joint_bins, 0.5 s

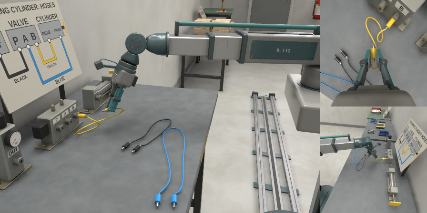R joints -18 92 83 113 11 -69 -26, 749 264 96, 32 29 -90, 66 -75 0, 13. Torso joints 639. Camera 347 1111 490, 24 -89 -39, -97 -26 0

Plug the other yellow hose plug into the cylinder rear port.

147 128 121 120 101 134 188 0 128
